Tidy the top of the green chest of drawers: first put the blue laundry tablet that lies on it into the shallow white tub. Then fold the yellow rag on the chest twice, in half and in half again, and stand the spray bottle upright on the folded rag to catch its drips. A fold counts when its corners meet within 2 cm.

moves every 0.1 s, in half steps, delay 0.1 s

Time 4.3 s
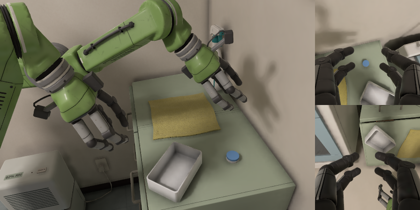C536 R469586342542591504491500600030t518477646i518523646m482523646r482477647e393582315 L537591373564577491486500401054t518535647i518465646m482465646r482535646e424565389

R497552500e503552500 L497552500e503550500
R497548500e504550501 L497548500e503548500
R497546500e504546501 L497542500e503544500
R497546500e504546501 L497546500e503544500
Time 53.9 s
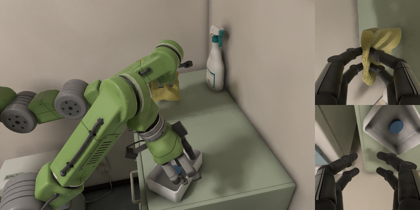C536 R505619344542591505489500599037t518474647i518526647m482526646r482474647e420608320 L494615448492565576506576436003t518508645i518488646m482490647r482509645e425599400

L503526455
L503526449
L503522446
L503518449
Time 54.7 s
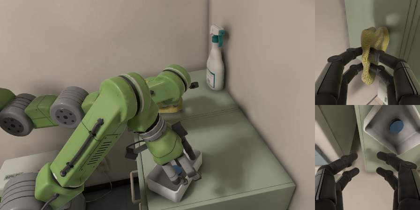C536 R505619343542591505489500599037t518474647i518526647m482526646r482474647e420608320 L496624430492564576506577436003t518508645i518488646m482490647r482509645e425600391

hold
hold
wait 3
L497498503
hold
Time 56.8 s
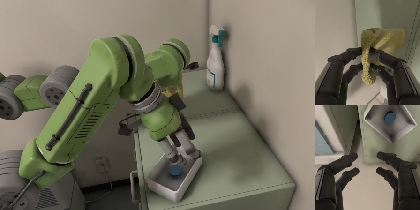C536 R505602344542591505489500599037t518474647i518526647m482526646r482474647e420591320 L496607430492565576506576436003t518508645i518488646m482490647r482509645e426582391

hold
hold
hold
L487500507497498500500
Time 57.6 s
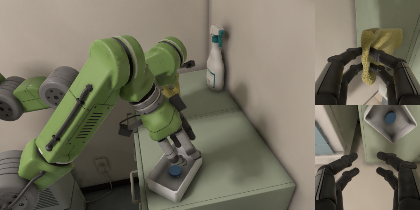C536 R505602343542591505489500599037t518474647i518526647m482526646r482474647e420591320 L493608433490567574510574434003t518508645i518488646m482490647r482509645e423584393

L429510567479472490500
L425514572477470491500
L425512572479470490500
L425512569479470490500
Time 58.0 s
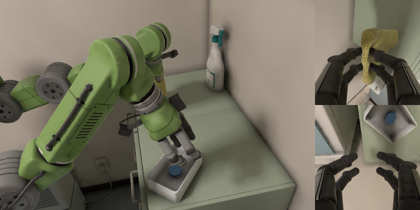C536 R505602344542591505489500599037t518474647i518526647m482526646r482474647e420591320 L479610447483577561527563428003t518508645i518488646m482490646r482509645e416584403

L425512569476470490500
L425510572476470490500
L425512572477470489500
L425514569479472490500
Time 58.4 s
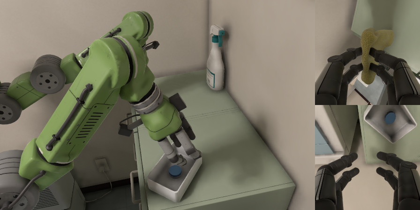C536 R505602344542591505489500599037t518474647i518526647m482526646r482474647e420591320 L464614461478587544546549426003t518508645i518489646m482491646r482509645e406582414

L425516563480472491500
L429522553483474491500e464504541
L436530541486478491500e464518529
L443540528489480491500
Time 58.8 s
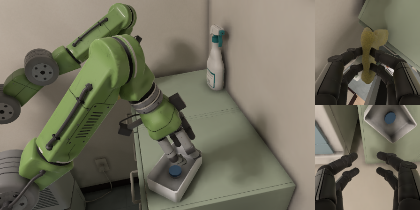C536 R505602344542591505489500599037t518474647i518526647m482526646r482474647e420591320 L450618474478594527563535431003t518508645i518489646m482491646r482509645e397581423

L448544518490482493500
L452544511493486493500
L459538507496488496500
L470528504497490497500
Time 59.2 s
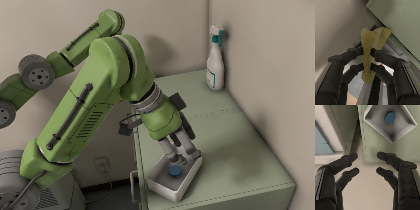C536 R505602344542591505489500599037t518474647i518526647m482526646r482474647e420591320 L439627479481597518573526437003t517508645i518489646m482491646r482509645e389586425

L482518501
L490508499499498499500
hold
hold
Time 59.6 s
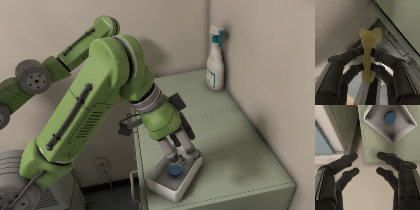C536 R505602344542591505489500599037t518474647i518526647m482526646r482474647e420591320 L435631479481597515576524439003t517508645i518489646m482491646r482509645e386589425

L499498499
hold
L500498497
L506498494
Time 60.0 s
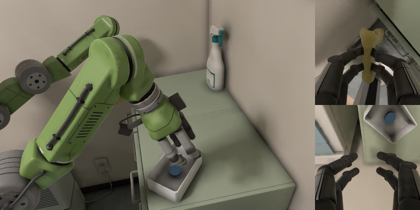C536 R505602344542591505489500599037t518474647i518526647m482526646r482474647e420591320 L435632479481597515576524439003t517509645i518489646m482491646r482509645e386589425

L514500492500498500500
L528500489
L541502485
L552502482500502497500
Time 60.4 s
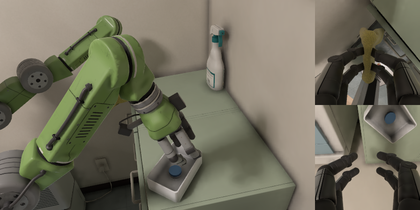C536 R505602344542591505489500599037t518474647i518526647m482526646r482474647e420591320 L438632478481597515576524440003t517509645i518489646m482491646r482509645e388589426

L558502479
L560498478499504496500
L561496476497506494500
L560496478497506494500
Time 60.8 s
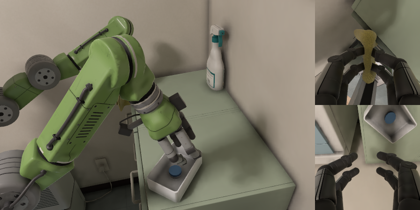C536 R505602344542591505489500599037t518474647i518526647m482526646r482474647e420591320 L450633475482597514575523438003t517509645i518489646m482491646r482509645e396586426

L562498478499508496500
L562498478500512497500
L561498476501516499500
L561496476503520500500
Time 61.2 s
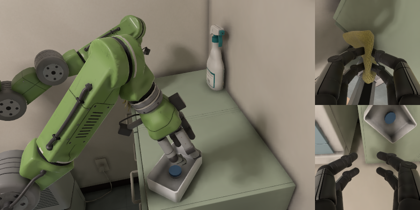C536 R505602344542591505489500599037t518474647i518526647m482526646r482474647e420592320 L463633470485598514572521433003t518509645i518489646m482491646r482509645e404583427

L561496476504522501500
L558496471507522504500
L553498468511522506500
L544496459516524507500
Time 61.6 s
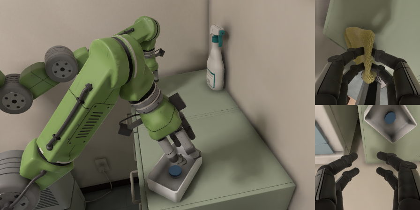C536 R505602344542591505489500599037t518474647i518526647m482526646r482474647e420592320 L476632465484597518561524425003t518509645i518489646m482491646r482509645e414580425

L538496451520524509500
L531496444525524511500
L527494442528524514500
L526494441528524514500
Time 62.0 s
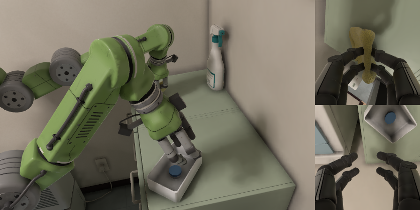C536 R505602344542591505489500599037t518474647i518526647m482526646r482474647e420591320 L484632457482592534546538420003t518508645i518489646m482491646r482509645e421581417

L523494441528526511500
L516494439528526511500
L510492439527526510500
L509490443524526507500
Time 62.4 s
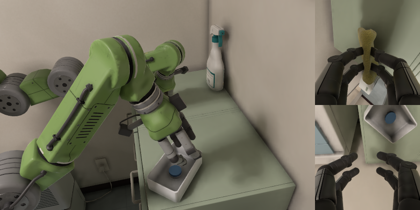C536 R505602344542591505489500599037t518474647i518526647m482526646r482474647e420591320 L489631445482582555527558423003t519508645i518489646m482491646r482509645e423584405

L505492451521524504500
L502494465516516504500
L499496479508510503500
L499498490504504501500
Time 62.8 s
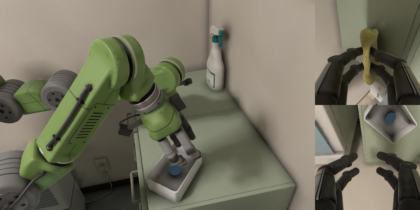C536 R505602343542591505489500599037t518474647i518526647m482526646r482474647e420591320 L491629436488572568513569429003t519508645i518489646m482491646r482509645e421589396

L497500497503502500500
hold
hold
hold
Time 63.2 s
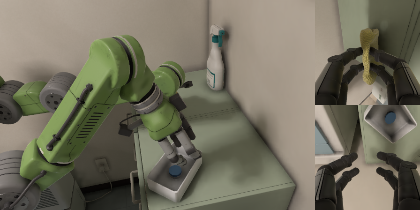C536 R505602344542591505489500599037t518474647i518526647m482526646r482474647e420591320 L491629434489571570511571430003t519508645i518489646m482491646r482509645e421590395

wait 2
L499502496
L499506490499500501500
L499512479497502500500
L500516469497502500500
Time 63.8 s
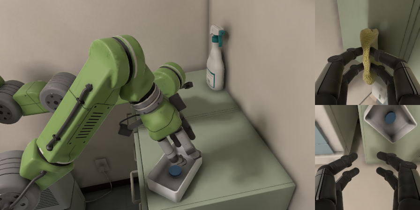C536 R505602344542591505489500599037t518474647i518526647m482526646r482474647e420591320 L492630434489571570511570430003t519508645i518489646m482491646r482509645e421589395

L502522462494500500500
L504522459494500500500
L503524458494502500500e507502484
L503524458493502499500
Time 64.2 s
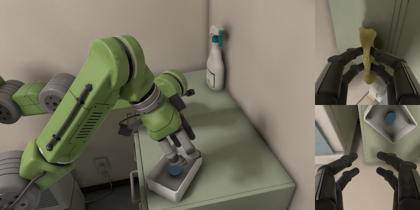C536 R505602344542591505489500599037t518474647i518526647m482526646r482474647e420591320 L492634426489573567511568428003t519508645i518489646m482491646r482509645e422589392

L503524460493500499500
L504520459493500499500
L503520463493500499500
L503516469493500499500
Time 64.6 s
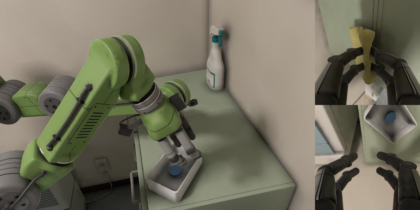C536 R505602344542591505489500599037t518474647i518526647m482526646r482474647e420592320 L494640418490576564511565425003t519508645i518489646m482491646r482509645e423589388

L500514477
L499508484497502500500
L497502494497502500500
hold
